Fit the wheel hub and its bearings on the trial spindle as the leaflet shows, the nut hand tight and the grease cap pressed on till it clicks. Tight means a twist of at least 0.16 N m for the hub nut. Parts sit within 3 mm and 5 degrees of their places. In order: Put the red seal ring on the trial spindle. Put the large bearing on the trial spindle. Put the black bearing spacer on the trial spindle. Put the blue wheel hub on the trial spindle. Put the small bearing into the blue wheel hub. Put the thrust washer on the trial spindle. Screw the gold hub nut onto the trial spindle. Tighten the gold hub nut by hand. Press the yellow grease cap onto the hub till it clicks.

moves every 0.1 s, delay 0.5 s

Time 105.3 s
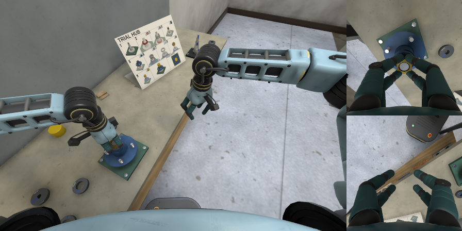C555 R521609332500600500411500454038t519473631i519527631m481528631r481473632e589542299 L444619302500600500447500585002t519509630i519491631m481488629r481512631e380546264

L501500499500576500500i501517492m501511496r501483492
L501499499500576500500i501517492m501511495r501483492e500498501
L501499499500576500500i501517492m501511495r501483492
L501499499501575500500i501517492m501511495r501483492
L501499499501575500500i501517492m501511495r501483492e502498502
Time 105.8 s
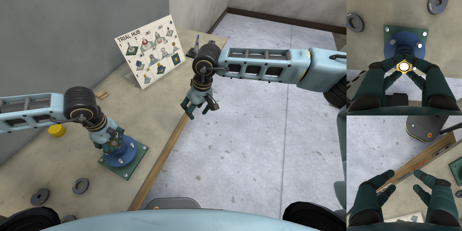C555 R521609332500600500411500454038t519473631i519527631m481528631r481473632e589542299 L444619302500600500545500589002t519509630i519491631m481488629r481512631e380546264

L501499498501575500500i501517492m501511496r501482492
L501499498501575500500i501517492m501511496r501482492
L500499498500575500500i501517492m501511496r501483492e502497502
L500499499500576500500i501517492m501512495r501483492
L500499499500576500500i501517492m501512495r501483492
